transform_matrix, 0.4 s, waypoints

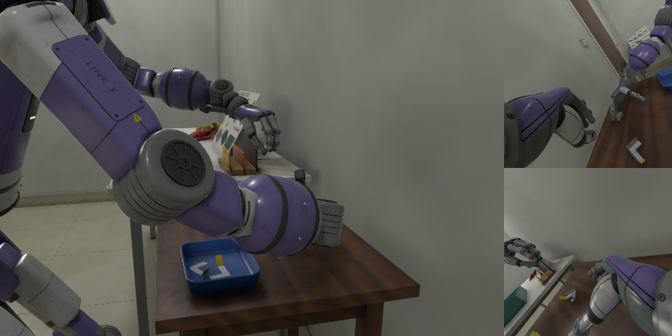R 505 62 43, -43 84 -31, 90 43 -8, 96, tips 16 -12 123, 21 105 124, 6 106 125, -14 106 122. L 507 238 152, 26 -36 -90, -52 73 -45, 11, tips 15 -34 124, 24 -60 125, 7 -60 125, -10 -41 66. Base. Camera 256 -712 331, 21 95 -23, 98 -22 0
right matrix: -0.068 0.899 -0.434 0.505 0.317 0.431 0.845 0.062 0.946 -0.080 -0.314 0.043; gripper: 0.096; thumb: 0.016 -0.012 0.123; index: 0.021 0.105 0.124; middle: 0.006 0.106 0.125; ring: -0.014 0.106 0.122
left matrix: -0.815 -0.519 0.257 0.507 -0.580 0.729 -0.364 0.238 0.001 -0.445 -0.895 0.152; gripper: 0.011; thumb: 0.015 -0.034 0.124; index: 0.024 -0.060 0.125; middle: 0.007 -0.060 0.125; ring: -0.010 -0.041 0.066
base: 0.000 0.000 0.000

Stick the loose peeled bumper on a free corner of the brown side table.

right matrix: -0.068 0.899 -0.434 0.512 0.317 0.431 0.845 0.047 0.946 -0.080 -0.314 0.044; gripper: 0.088; index: 0.021 0.106 0.125; middle: -0.007 0.094 0.126; ring: 0.003 0.115 0.116
left ring: -0.010 -0.041 0.065
